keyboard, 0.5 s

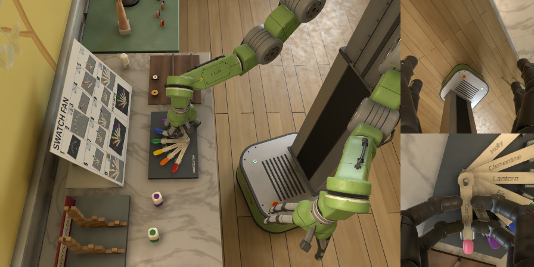R -46 1069 644, 0 100 1, -90 1 -43, 8, tips 18 -12 130, 18 12 130, -18 12 131, -18 -12 131. L 256 884 234, -16 99 -3, -83 -12 55, 126, tips 18 74 147, 18 -74 147, -18 -74 147, -18 74 147. Base. Camera 1898, 1 86 51, 100 -2 0

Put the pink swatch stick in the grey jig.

R> r5 w1 z2 thumb 0 -9 4 index 0 11 6 middle 0 12 6 ring 0 -14 8
